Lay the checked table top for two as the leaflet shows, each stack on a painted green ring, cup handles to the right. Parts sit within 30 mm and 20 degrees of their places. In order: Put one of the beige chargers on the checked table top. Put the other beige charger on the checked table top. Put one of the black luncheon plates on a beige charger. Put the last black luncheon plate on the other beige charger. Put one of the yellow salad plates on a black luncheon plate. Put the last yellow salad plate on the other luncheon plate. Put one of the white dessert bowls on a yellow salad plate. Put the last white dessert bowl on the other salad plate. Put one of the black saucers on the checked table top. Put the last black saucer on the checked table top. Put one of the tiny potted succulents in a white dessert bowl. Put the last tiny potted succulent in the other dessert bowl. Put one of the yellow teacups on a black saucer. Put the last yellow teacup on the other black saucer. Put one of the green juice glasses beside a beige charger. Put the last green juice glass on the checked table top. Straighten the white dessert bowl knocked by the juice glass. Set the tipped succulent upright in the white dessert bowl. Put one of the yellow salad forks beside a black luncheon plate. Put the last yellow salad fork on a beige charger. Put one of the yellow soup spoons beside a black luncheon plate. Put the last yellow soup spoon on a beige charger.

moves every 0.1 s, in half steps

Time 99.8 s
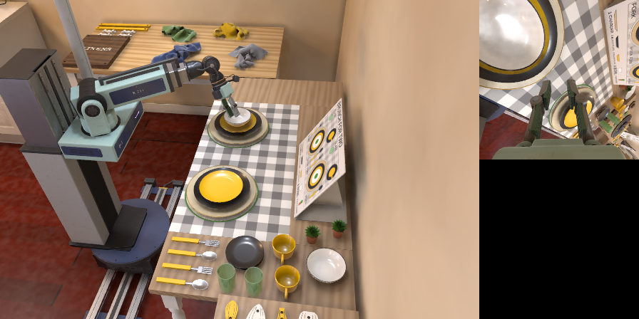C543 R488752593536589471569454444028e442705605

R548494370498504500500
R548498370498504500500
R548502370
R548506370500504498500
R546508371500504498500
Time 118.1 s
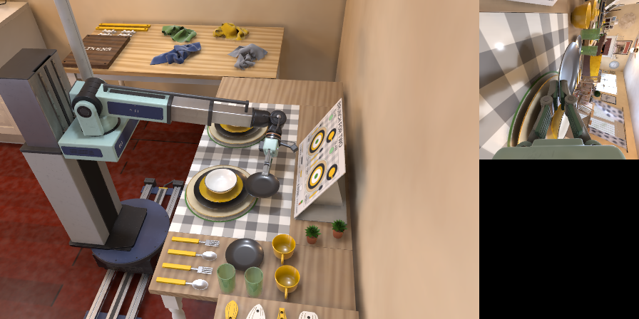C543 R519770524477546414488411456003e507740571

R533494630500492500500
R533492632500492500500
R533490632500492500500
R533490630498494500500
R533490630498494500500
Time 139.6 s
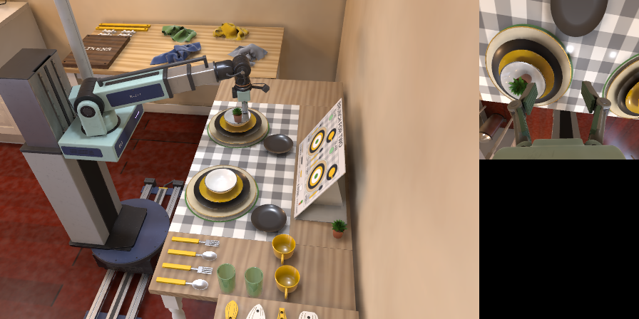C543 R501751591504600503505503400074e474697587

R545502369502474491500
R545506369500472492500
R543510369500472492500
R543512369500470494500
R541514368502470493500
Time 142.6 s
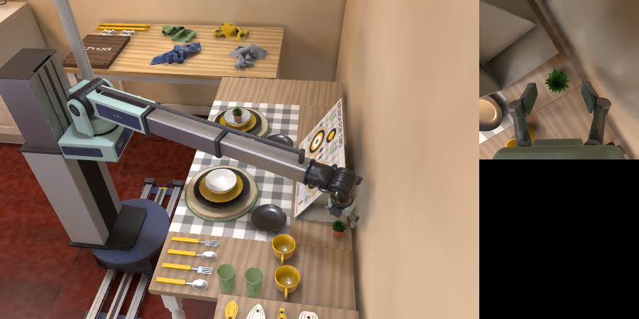C543 R580766460516597520578500437074e549711461

hold
hold
hold
R499526502
R497554505
R497574505
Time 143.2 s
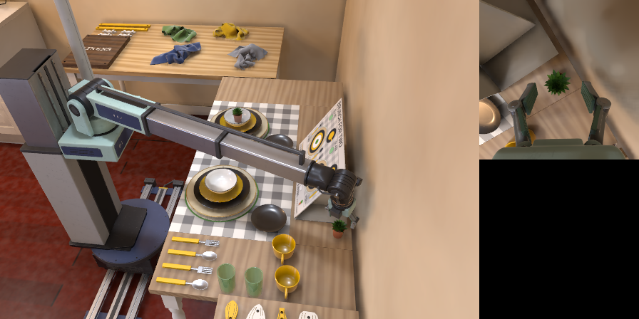C543 R580769461516597520578500437074e549714462

R499574504
R499560502
R500544500
R500528500
hold
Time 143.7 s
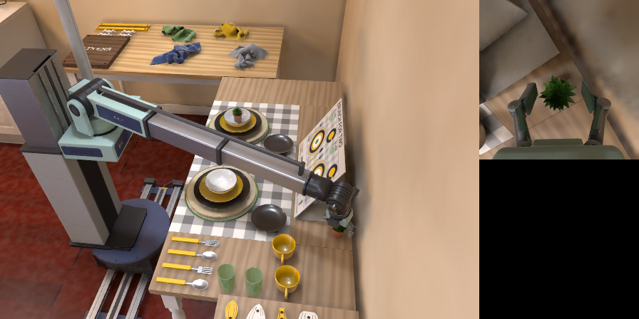C543 R580781461516596521578500437074e549725462

hold
hold
R500500500500500500460
R500500500500500500460
R500500500500500500460
R500500500500500500460
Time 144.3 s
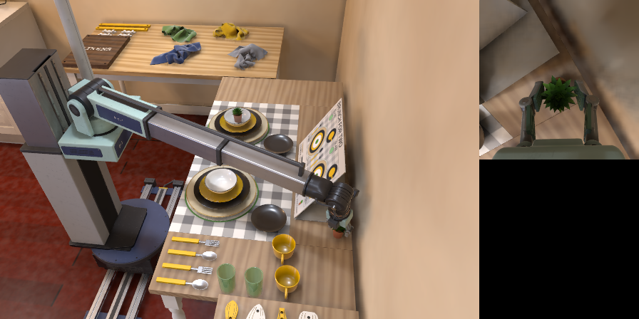C543 R580781461516596521578500437049e549725462

R500500500500500500490
R500500500500500500490
R500492500500500500490
R500480500
R500460500
R500444500
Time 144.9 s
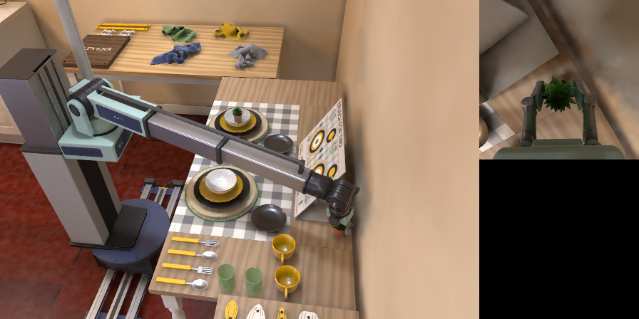C543 R580777461516596520578500437048e549723462

R498446500
R498464500
hold
hold
hold
hold
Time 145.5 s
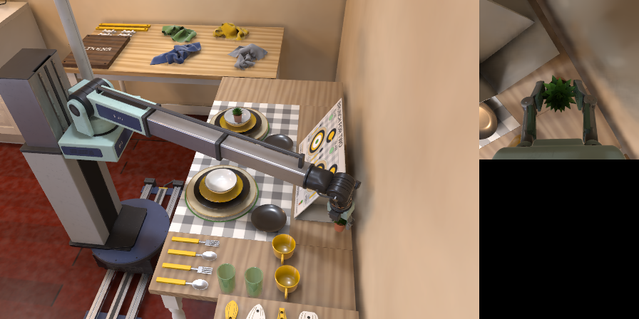C543 R580771461516596521578500437048e549716462

R467494498
R431488495
R393478494
R376474498
R366472509
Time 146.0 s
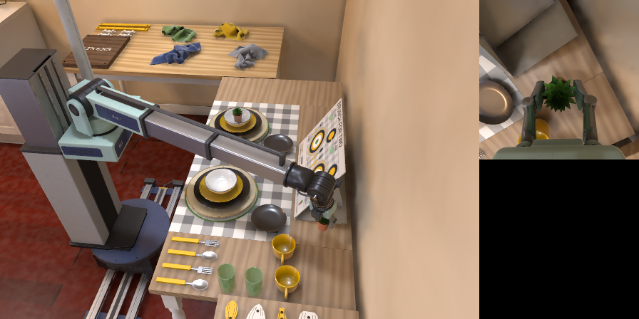C543 R562768461517596520578500437048e534714462

R365472520
R369472537
R374472550
R381474567
R386476578
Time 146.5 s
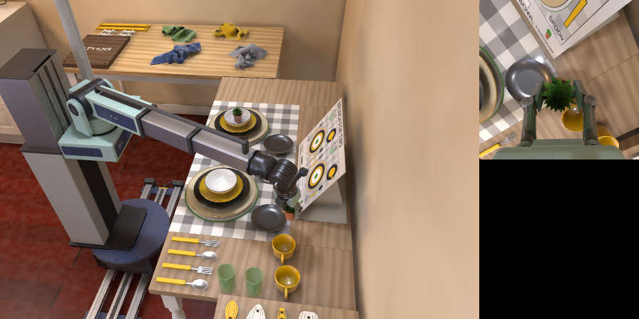C543 R535762470517596520578500437048e507708471

R390476586
R392476589
R392474589
R392472589
R392474587
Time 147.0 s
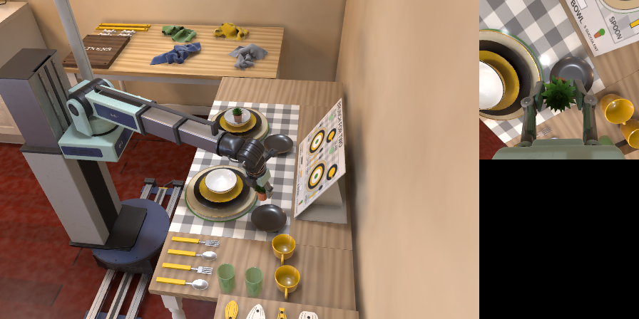C543 R512757489517597520578500437048e483704489

R392476587
R391482585
R390488586
R390502586
R391516583
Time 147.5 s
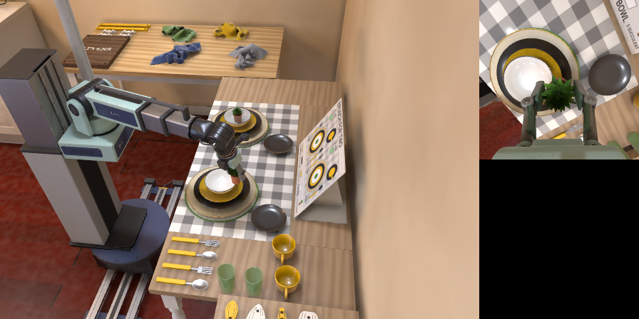C543 R488754507517597520578500437048e460701507

R401540574
R418560560
R448572538
R474570519
R491558506
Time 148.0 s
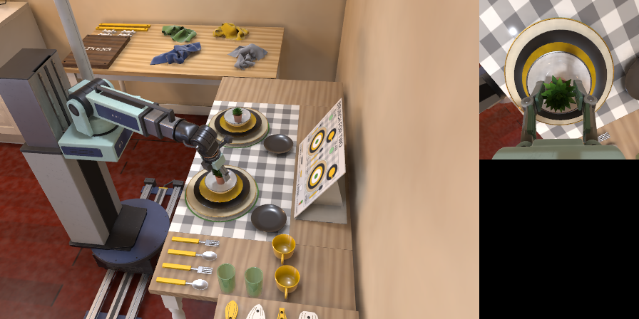C543 R475767517516596521578500437048e444712518

R499542502500500500516
R500522500
R500510500
hold
hold
hold
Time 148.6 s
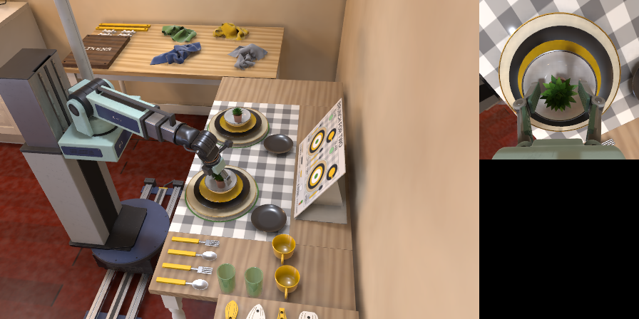C543 R475771517517596521578500437064e444716518

R500480500
R500458498498500500532
R506432490
R515418478497500503500
R537420449495500505500
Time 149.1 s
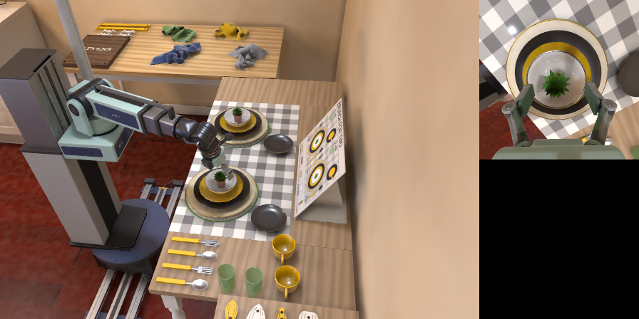C543 R476760514516597519578500437093e445708517

R557432422493500506500
R574460401493500506500
R581486389493500506500
R583508386492500508500
R581522387492500508500
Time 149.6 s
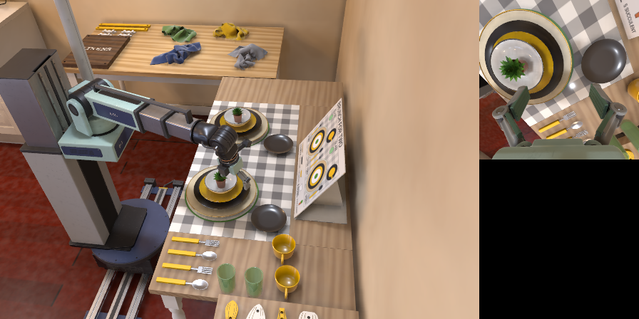C543 R492754493511598514578500437096e463700501

R581530389491500506500
R581532389491500506500
R583528386491500506500
R583526386491500506500
R583526386491500506500
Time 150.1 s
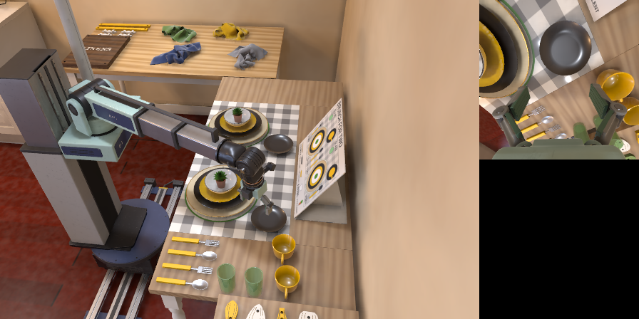C543 R510760469506599508578501437096e484705481

R581528389489500507500
R581530389489500507500
R579532389491500506500
R573534397491500504500
R564530410493500504500
